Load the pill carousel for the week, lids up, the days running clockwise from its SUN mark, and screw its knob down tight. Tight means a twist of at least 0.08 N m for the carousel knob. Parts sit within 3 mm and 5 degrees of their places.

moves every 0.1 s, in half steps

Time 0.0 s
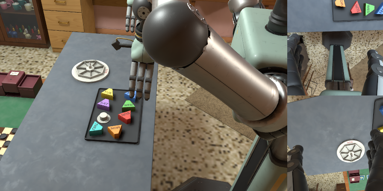C542 R496642540501600500481500402126t500425645i523574647m500574647r477574647e570551536 L503629416500600501518499598126t500576645i523426647m500426647r477426647e513549342

R503498497 L503498497
B500500503
B498500510
B497499520
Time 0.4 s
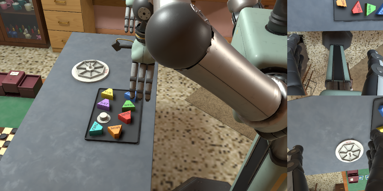C542 R494643537501600499483500401126t500425645i523574647m500574647r477574647e568551535 L503629414500600501516499599126t500576645i523426647m500426647r477426647e515549340

B495498530
B494498539
B492498548
B491497556
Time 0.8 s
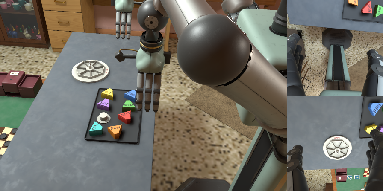C542 R482642523501600500496500400126t500425645i523574647m500574647r477574647e558551531 L507629401500600501504499600126t500576645i523426647m500426647r477426647e526549331

B489496563
L502500499 B489496569
B489496572
B488496577
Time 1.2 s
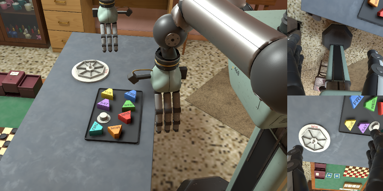C542 R467642495501600500517500401126t500425645i523574647m500574647r477574647e540551519 L517629382500600501482499598126t500576645i523426647m500426647r477426647e549549317

R501498498 B487496579
B487496581
B487495581
B487495580
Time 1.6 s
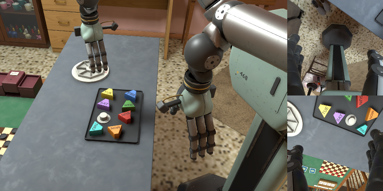C542 R457642460501600500540500408126t500425645i523574647m500574647r477574647e522551501 L533629362500600501459499591126t500576645i523426647m500426647r477426647e579549308

B487496577
B488496572
B490496567
B491497560
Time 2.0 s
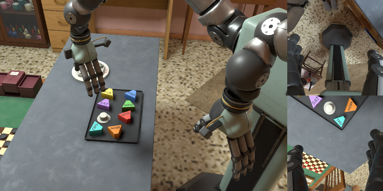C542 R455642428501600500559500419126t500425645i523574647m500574647r477574647e510551481 L550629349499600500441499581126t500576645i523426647m500426647r477426647e608549305

B491497553
B492498545
B495498535
B496499527
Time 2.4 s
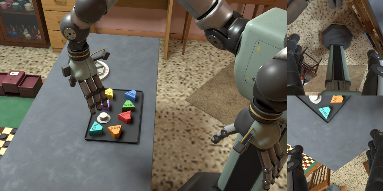C542 R458642410501600501568500427126t500425645i523574647m500574647r477574647e504551468 L562629343499600500431499572126t500576645i523426647m500426647r477426647e626549307

B497499517
hold
hold
hold
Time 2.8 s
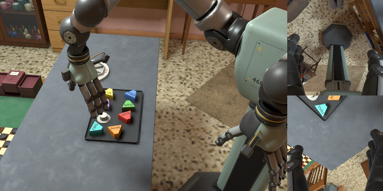C542 R458642407501600501570500428126t500425645i523574647m500574647r477574647e503551465 L564629342499600500430499571126t500576645i523426647m500426647r477426647e630549308

Rt500496497i500498500m500513494r500498500 B500500500
Rt500507503i500485505m500515493r500485505
Rt500519506i500485504m500514492r500485504
Rt500520507i500484504m500514491r500484504
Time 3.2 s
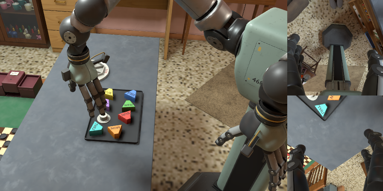C542 R458642407501600500570500428126t500433648i523561650m500588640r477561650e503551465 L564629342499600500430499571126t500576645i523426647m500426647r477426647e630549308

Rt500516505i500484503m500513491r500484503
Rt500510502i500484502m500512491r500484502
Rt500507501i500487501m500508493r500487501
Rt500505500i500492500r500492500
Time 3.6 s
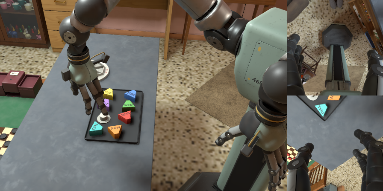C542 R458642407501600500570500428126t500446651i523544653m500601630r477544653e503551465 L564629342499600500430499571126t500576645i523426647m500426647r477426647e630549308

Rt500505500i500494499r500494499
Rt500506500i500495499r500495499
Rt500506500i500495499r500495499
Rt500506500i500495499r500495499
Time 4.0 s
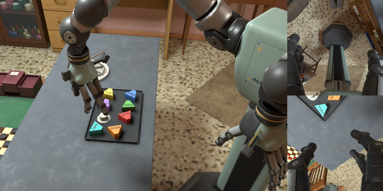C542 R458642407501600500570500428126t500452651i523538652m500603628r477538652e503551465 L564629342499600500430499571126t500576645i523426647m500426647r477426647e630549308

Rt500506499i500495498r500495498
Rt500506499i500495499r500495499
R504496499t500506499i500496498r500496498
R506496500t500506499i500495498r500495498
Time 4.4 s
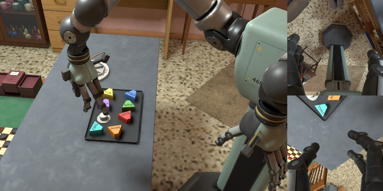C542 R458642407501600500570500428126t500459650i523532650m500603628r477532650e503551465 L564629342499600500430499571126t500576645i523426647m500426647r477426647e630549308

R506496500t500507498
Rt500507498i500496498r500496498
Rt500507497i500496498r500496498
Rt500507497
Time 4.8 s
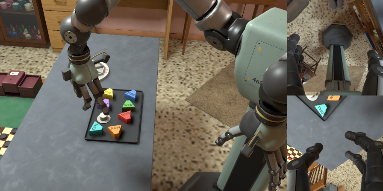C542 R458642407501600500570500428119t500467648i523527647m500603628r477527647e504551465 L564629342499600500430499571126t500576645i523426647m500426647r477426647e630549308

R505498504500496500500t500508496
R510498507500490500500
R515500513500480500500
R521506521500470500500
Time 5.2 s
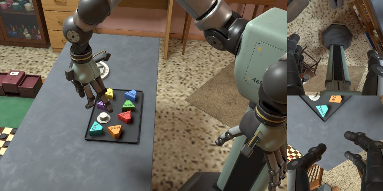C542 R460642408501600500577500437112t500473645i523526647m500603628r477526647e504551467 L564629342499600500430499571126t500576645i523426647m500426647r477426647e630549308

R525514528499460502500
R530522534499452502500
R531532536500446500500
R532542539500442500500
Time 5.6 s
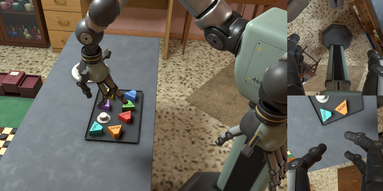C542 R466649416501600500595499469112t500474645i523526647m500603628r477526647e506552475 L564629342499600500430499571126t500576645i523426647m500426647r477426647e630549308

R533548537500444500500
R535554537500444500500
R535558537500444500500
R533558537499444502500
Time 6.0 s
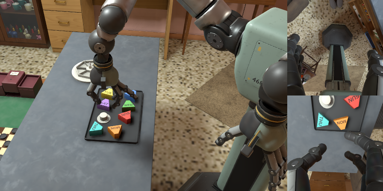C542 R473661424501600500599499512112t500474645i523526647m500603628r477526647e506556483 L564629342499600500430499571126t500576645i523426647m500426647r477426647e630549308

R533558537499444502500
R533556537502444501500
R535552537502444501500
R535548537500444500500
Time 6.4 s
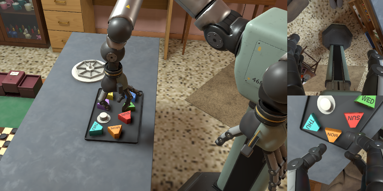C542 R480674432500600500586500552112t500474645i523526647m500603628r477526647e505560489 L564629342499600500430499571126t500576645i523426647m500426647r477426647e630549308

R533540537500444500500
R531532536499446502500
R528522531499454502500
R524514526502464501500
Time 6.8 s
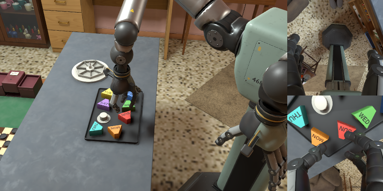C542 R486680439500600500560500580112t500474645i523526647m500603628r477526647e507564496 L564629342499600500430499571126t500576645i523426647m500426647r477426647e630549308

R518508518502472501500
R511504512500482500500
R508502507500490500500
hold
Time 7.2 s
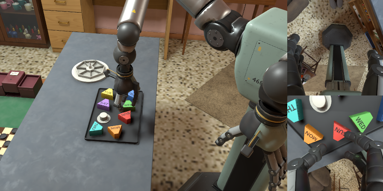C542 R488682441500600500550500587112t500474645i523526647m500603628r477526647e508564497 L564629342499600500430499571126t500576645i523426647m500426647r477426647e630549308

hold
hold
R501508502
R503522505500502500500
R503536505
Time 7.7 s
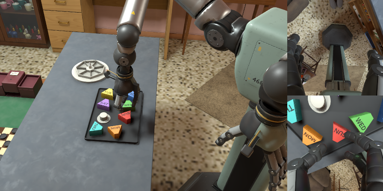C542 R488684442500600500551500586112t500474645i523526647m500603628r477526647e507565497 L564629342499600500430499571126t500576645i523426647m500426647r477426647e630549308

R503542505500504500500
R503544505
R503542503
R502536501
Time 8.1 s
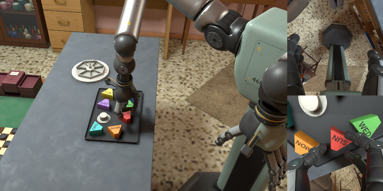C542 R488694443501600500552500585112t500474645i523526647m500603628r477526647e503572496 L564629342499600500430499571126t500576645i523426647m500426647r477426647e630549308

R504528501
R502514501
R502502501
hold
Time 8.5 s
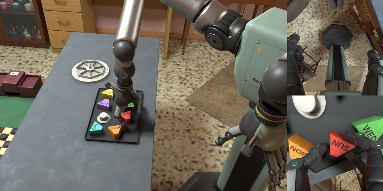C542 R488698443500600500552500585112t500474645i523526647m500603628r477526647e501575496 L564629342499600500430499571126t500576645i523426647m500426647r477426647e630549308

hold
Rt500508500i500492500r500492500
hold
hold
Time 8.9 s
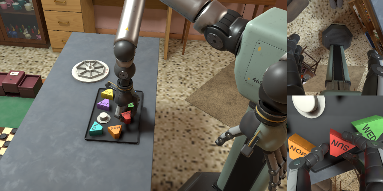C542 R488698443500600500552500585106t500479645i523520647m500603628r477520647e501575496 L564629342499600500430499571126t500576645i523426647m500426647r477426647e630549308

hold
Rt500503500
Rt500504500i500498500r500497500
Rt500506500i500497500r500496500
Rt500506500i500496499r500495499
Rt500506500i500495499
Rt500506498i500495498r500495498
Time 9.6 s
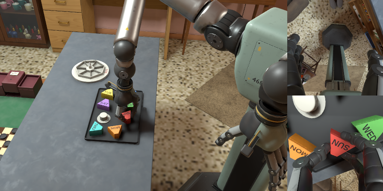C542 R488698443500600500552500585103t500483646i523518647m500603628r477518647e501575496 L564629342499600500430499571126t500576645i523426647m500426647r477426647e630549308

Rt500505497i500494498r500495497
Rt500504496i500494497
R502496501
R502484499
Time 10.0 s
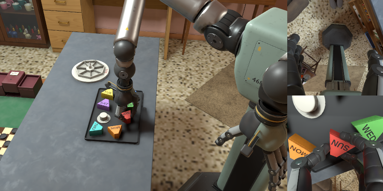C542 R488698443500600500552500585104t500482644i523517646m500603628r477517646e501575496 L564629342499600500430499571126t500576645i523426647m500426647r477426647e630549308

R502466501500502500500
R501448504499504502500
R498436514500508500500
R486434540500526500500
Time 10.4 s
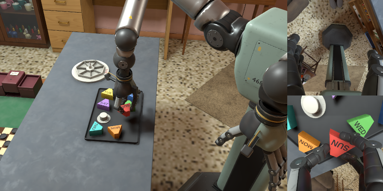C542 R487686445500600500557500582104t500482644i523517646m500603628r477517646e506569499 L564629342499600500430499571126t500576645i523426647m500426647r477426647e630549308

R475440566500544500500e554456535
R468458580500554500500
R463474585500558500500
R463488583501558498500
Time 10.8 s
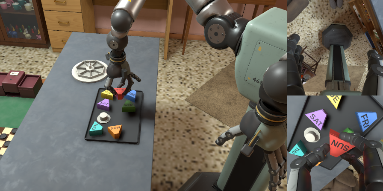C542 R479679462500600499585500553104t500482644i523517646m500603628r477517646e518561507 L564629342499600500430499571126t500576645i523426647m500426647r477426647e630549308

R465494584502558499500
R466498582502556501500
R465498584499556502500
R465498584500558500500
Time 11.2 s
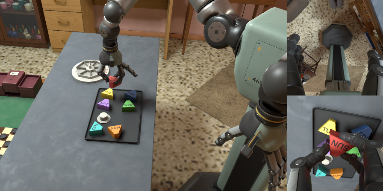C542 R471679480500600499599500512104t500482644i523517646m500603628r477517646e523560511 L564629342499600500430499571126t500576645i523426647m500426647r477426647e630549308

R465496584502558501500
R465498584502558501500
R466498582500556500500
R466498582500556500500
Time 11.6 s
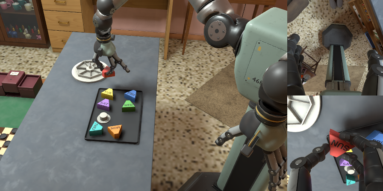C542 R463679498501600500595499469104t500482644i523517646m500603628r477517646e524563514 L564629342499600500430499571126t500576645i523426647m500426647r477426647e630549308

R465498584501558502500
R466500582501556502500
R466502582500556500500
R469504578500554500500
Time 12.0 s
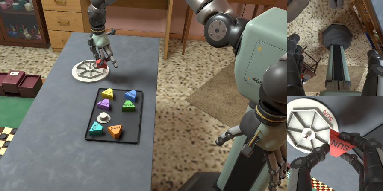C542 R455679516500600500573499432104t500482644i523517646m500603628r477517646e522568516 L564629342499600500430499571126t500576645i523426647m500426647r477426647e630549308

R471508571500550500500
R476508560502542501500
R484510547502532501500
R492510527501518502500
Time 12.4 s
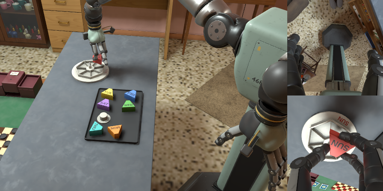C542 R450682528501600500551500414104t500482644i523517646m500603628r477517646e518575516 L564629342499600500430499571126t500576645i523426647m500426647r477426647e630549308

R497510512499508502500
R499506504
hold
R504498499502500501500
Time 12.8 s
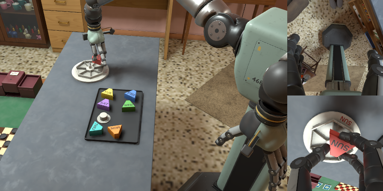C542 R449684529500600500549500413104t500482644i523517646m500603628r477517646e517577516 L564629342499600500430499571126t500576645i523426647m500426647r477426647e631549308

hold
R502496499500500500500
hold
hold
R504498501
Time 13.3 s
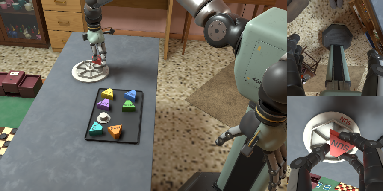C542 R449684529500600500549500413104t500482644i523517646m500603628r477517646e517577516 L564629342499600500430499571126t500576645i523426647m500426647r477426647e630549308

hold
R504500499
R504504499500502500500
R504508499
R504508499500502500500
